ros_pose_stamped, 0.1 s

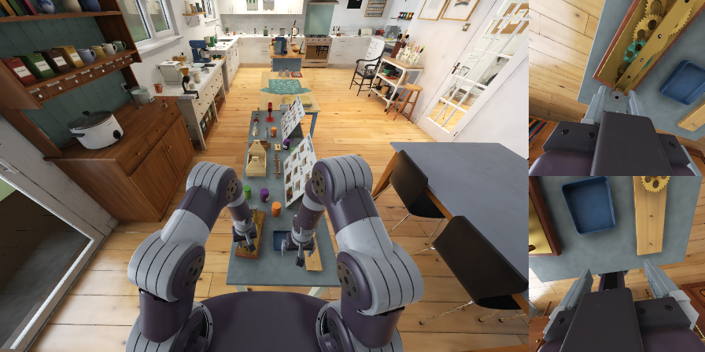R 325 -131 134, 0 0 -100, 0 -100 0, 94. L 378 82 104, -1 1 -100, 22 -98 -1, 38. Base. Camera 24 0 865, 72 0 -70, 0 -100 0
right_pose: {position: {x: 0.3247, y: -0.1309, z: 0.1335}, orientation: {x: -1.000, y: 0.000, z: 0.001, w: 0.000}}
right_gripper: {position: 0.0940}
left_pose: {position: {x: 0.3782, y: 0.0824, z: 0.1039}, orientation: {x: -0.994, y: -0.110, z: 0.002, w: 0.005}}
left_gripper: {position: 0.0382}
base: {forward: 0.0000, left: 0.0000, turn_left: 0.000}

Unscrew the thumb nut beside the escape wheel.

right_pose: {position: {x: 0.3247, y: -0.1311, z: 0.1335}, orientation: {x: -1.000, y: 0.000, z: 0.001, w: 0.000}}
left_pose: {position: {x: 0.3782, y: 0.0822, z: 0.1031}, orientation: {x: -1.000, y: 0.025, z: 0.002, w: 0.005}}
base: {forward: 0.0001, left: -0.0001, turn_left: 0.000}
